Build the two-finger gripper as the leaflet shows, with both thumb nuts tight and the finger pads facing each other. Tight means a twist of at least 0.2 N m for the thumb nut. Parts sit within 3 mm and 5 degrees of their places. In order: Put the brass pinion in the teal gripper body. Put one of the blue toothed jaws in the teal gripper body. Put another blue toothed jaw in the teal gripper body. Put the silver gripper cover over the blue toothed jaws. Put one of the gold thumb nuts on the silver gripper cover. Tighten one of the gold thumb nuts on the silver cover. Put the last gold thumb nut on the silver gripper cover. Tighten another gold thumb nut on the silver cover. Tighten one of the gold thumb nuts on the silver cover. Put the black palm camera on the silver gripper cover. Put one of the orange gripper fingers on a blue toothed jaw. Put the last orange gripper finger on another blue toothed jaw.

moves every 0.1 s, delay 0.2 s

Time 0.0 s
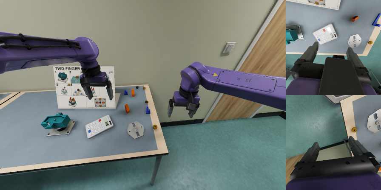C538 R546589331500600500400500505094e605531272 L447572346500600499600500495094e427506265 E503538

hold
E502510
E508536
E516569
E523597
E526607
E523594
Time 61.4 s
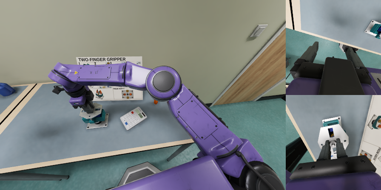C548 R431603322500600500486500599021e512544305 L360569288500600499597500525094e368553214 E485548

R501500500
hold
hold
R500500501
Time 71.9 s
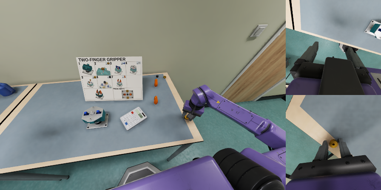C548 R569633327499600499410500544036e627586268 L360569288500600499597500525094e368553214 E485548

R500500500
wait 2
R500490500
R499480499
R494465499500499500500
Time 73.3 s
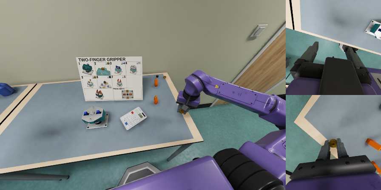C548 R553612327501600500407501537025e623562283 L360569288500600499597500525094e368553214 E485548

R445491496500492502500
R446492496499491502500
R446492497499491501500
R446493497500490501500
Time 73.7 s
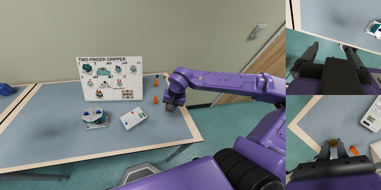C548 R532607326501600500404501527025e607543299 L360568288500600499597500525094e368553214 E485548

R445494497500490501500
R446495497500490502500
R446495497500489501500
R445494496500488501500
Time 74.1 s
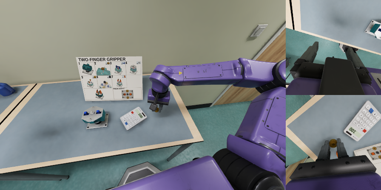C548 R514605324501600499401501516025e591535308 L360568288500600499597500525094e368553214 E485548

R445493494500487501500
R444492493500487501500
R445492493500486502500
R446492493500485501500
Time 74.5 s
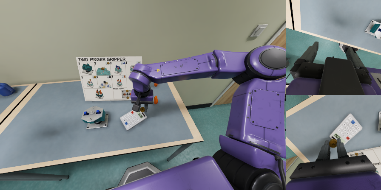C548 R495603323501600499400501502025e573532314 L360569288500600499597500525094e368553214 E485548

R447493493500485501500
R447493492500484501500
R446494492500484501500
R446495492500484501500
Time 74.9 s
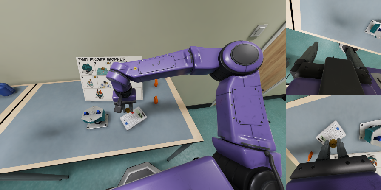C548 R476600321501600499401501485025e555531315 L360568288500600499597500525094e368553214 E485548

R445496492500484501500
R445497491500485501500
R445497491501485501500
R444498492501486501500
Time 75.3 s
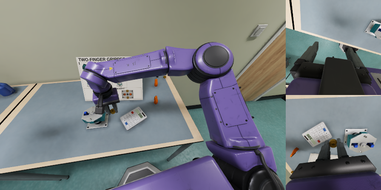C548 R458598318501600499406501466025e537533313 L360568288500600499597500525094e368553214 E485548

R445499493501486502500
R453501495500489502500
R464502496500491501500
R480502498500495501500
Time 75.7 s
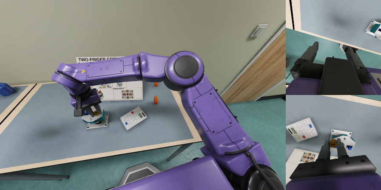C548 R439598315501600499413501451025e519537306 L360569288500600499597500525094e368553214 E485548

R491501500
hold
hold
hold
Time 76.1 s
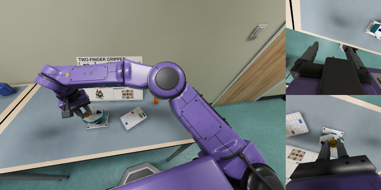C548 R431598314500600499416500446025e514539304 L360569288500600499597500525094e368553214 E485548

R500502500
R500505500
R501509500
R502511500
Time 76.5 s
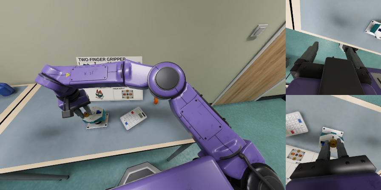C548 R431599314500600499416500446025e514540304 L360569288500600499597500525094e368553214 E485548

R502513500
R501513500
R500511500
R500509499
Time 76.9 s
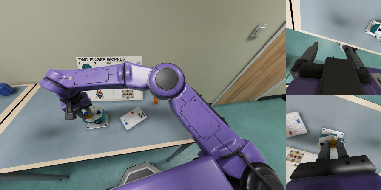C548 R432603314500600499416500446025e515541305 L360569288500600499597500525094e368553214 E485548

R501505499
hold
hold
hold
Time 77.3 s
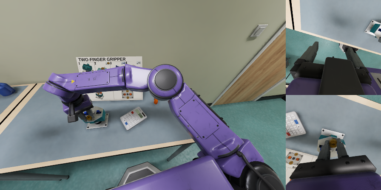C548 R432605314500600499416500446025e515542306 L360569288500600499597500525094e368553214 E485548

R500500500
R500501500
R500502500
R500502500
R500502500
R500502500
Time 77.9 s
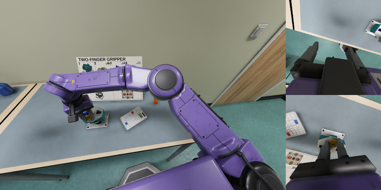C548 R432606314500600499416500446025e515542306 L360569288500600499597500525094e368553214 E485548

R500503500
hold
hold
R501500500
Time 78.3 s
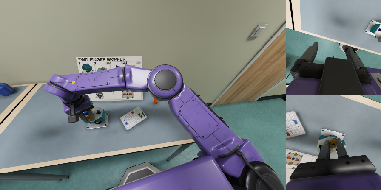C548 R431607314500600499416500446025e514543306 L360569288500600499597500525094e368553214 E485548

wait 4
R501501500
hold
R501502500
R501502500
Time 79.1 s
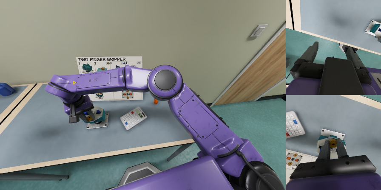C548 R432607314500600499416500446025e515543306 L360569288500600499597500525094e368553214 E485548

hold
R501501500
hold
hold
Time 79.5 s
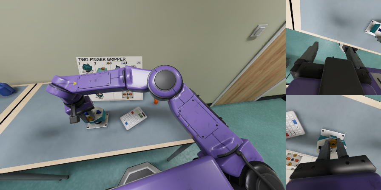C548 R432608314500600499416500446025e515543307 L360569288500600499597500525094e368553214 E485548

R501500500
R501501500
R501501499
R502501499
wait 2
R502501499500521499500
R502501499500543499500e499497498
R501501499500560499500
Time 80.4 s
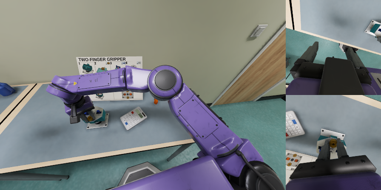C548 R432608314500600499416500446025e515543307 L360569288500600499597500525094e368553214 E485548

R501501499500564500500
R501501499500564500500
R501501499500561500500
R501501499500543500500
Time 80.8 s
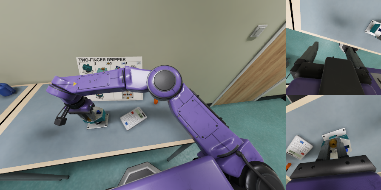C548 R432609314499600500402500519025e514543306 L360569288500600499597500525094e368553214 E485548

R501501499500523500500
hold
hold
hold
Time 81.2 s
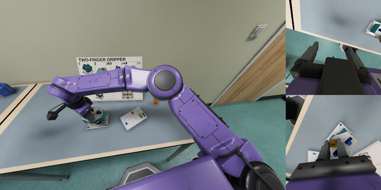C548 R432609313499600500416500554025e515543306 L360569288500600499597500525094e368553214 E485548

R501501500500521500500
R501501500499542500500e499498497
R501501500499560500500
R501501500500564500500
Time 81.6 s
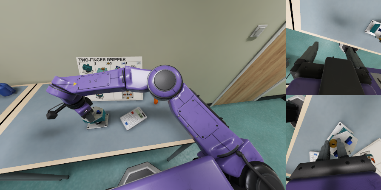C548 R432608313499600500429500570025e514543306 L360569288500600499597500525094e368553214 E485548

R501501500500565499500
R500501500500564499500
R501501500500564499500
R501501500500564500500
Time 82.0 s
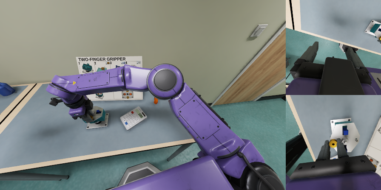C548 R432608313499600500487500599025e514541305 L360568288500600499597500525094e368553214 E485548

R501501500500565500500
R501501500500565500500e499495497
R500501500500565500500
R500501500500564500500
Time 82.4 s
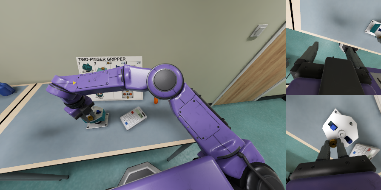C548 R431608313499600500567500574025e514541305 L360568288500600499597500525094e368553214 E485548

R500501500500564500500
R500501500500564500500
R501501500500564500500
R501501501500564500500
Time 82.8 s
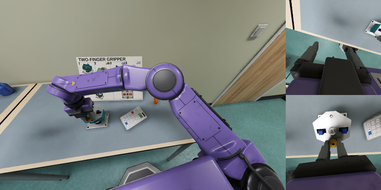C548 R431608313500600501599500516025e514540304 L360568288500600499597500525094e368553214 E485548

R501501500500564500500e498495496
R501501500500564500500
R501501500500564500500e499500500
R501501500500564500500
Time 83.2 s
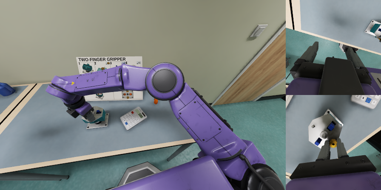C548 R431608314500600501576500435025e513538303 L360569288500600499597500525094e368553214 E485548

R501501500500564500500
R501501500500561500500
R501501500500543500500
hold
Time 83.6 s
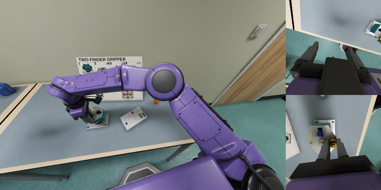C548 R431608314501600500511500401025e513539303 L360569288500600499597500525094e368553214 E485548

hold
R501500500500501500500
hold
hold
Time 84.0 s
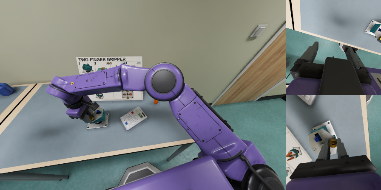C548 R431608314501600500491500400025e513538302 L360569288500600499597500525094e368553214 E485548

R501501500500500500515
R501501500500500500505
hold
R500500502
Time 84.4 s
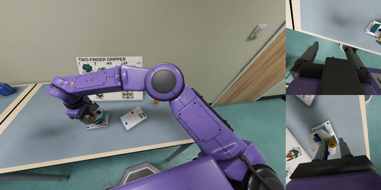C548 R431609314501600500491500400030e513539303 L360569288500600499597500525094e368553214 E485548

R500499500500496500500
R500498499500476500500
R500499499500454500500
R500500500500438500500
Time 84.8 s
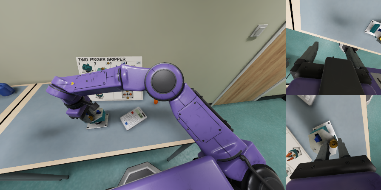C548 R431608314501600500498500400030e513539303 L360569288500600499597500525094e368553214 E485548

R500500500500433500500
R500500500500432500500
R500500500500431500500
R499500500500430500500
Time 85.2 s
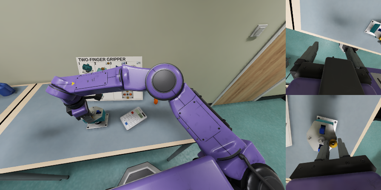C548 R431608313501600500567500426029e514540304 L360569288500600499597500525094e368553214 E485548

R499500500500431500500
R500500500500431500500
R501500500500431500500e501500501
R501499500500431500500
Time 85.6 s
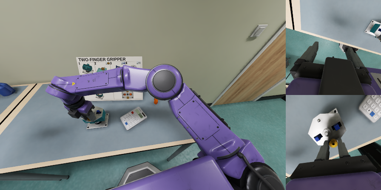C548 R430608313500600500600500500030e514542305 L360569288500600499597500525094e368553214 E485548

R500499500500431501500
R500500500500431501500
R500500500500431500500
R501500500500431500500
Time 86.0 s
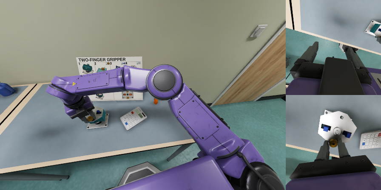C548 R431608313500600500575500566030e514542305 L360569288500600499597500525094e368553214 E485548

R500500500500431500500
R499500501500431500500
R499500500500431500500
R500500500500431500500
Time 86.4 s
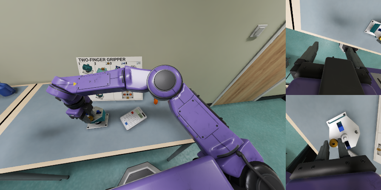C548 R431609313499600500491500600030e514543306 L360569288500600499597500525094e368553214 E485548

R501500500500431500500
R501500500500431500500e500499499
R500500501500431500500
R500500500500431500500
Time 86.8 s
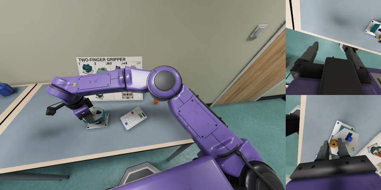C548 R432609313500600500421500561030e514544307 L360569288500600499597500525094e368553214 E485548

R500499500500431500500
R500499500500431500500
R500500500500435500500
R500501500500454500500
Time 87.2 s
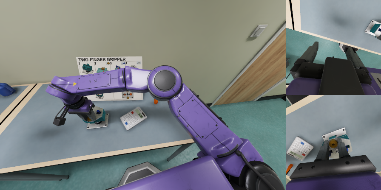C548 R432608314500600500401500483030e514544307 L360569288500600499597500525094e368553214 E485548

hold
hold
hold
hold
